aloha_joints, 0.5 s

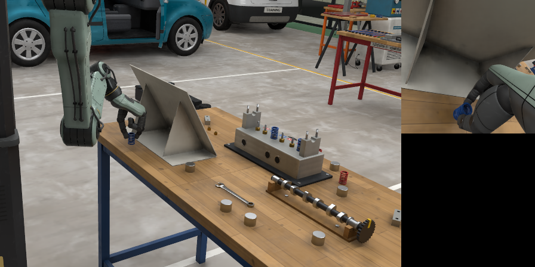R joints -68 10 100 -38 -104 74, 367 392 913, 0 0 -100, 95 -30 0, 9, tips 20 34 148, 21 72 150, 8 52 82, -13 48 72. Torso joints 740. Base. Camera -132 -1195 1549, 41 84 -35, 91 -42 7
[-1.190, 0.175, 1.749, -0.662, -1.808, 1.300, 0.08, 0.020, 0.034, 0.148, 0.021, 0.072, 0.150, 0.008, 0.052, 0.082, -0.013, 0.048, 0.072, 0.740, 0.000, 0.000, 0.000]

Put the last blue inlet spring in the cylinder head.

[-1.089, 0.026, 2.057, -0.634, -1.808, 1.031, 0.00, 0.022, 0.054, 0.143, 0.024, 0.052, 0.143, 0.008, 0.053, 0.077, -0.013, 0.050, 0.068, 0.740, 0.000, 0.000, 0.000]
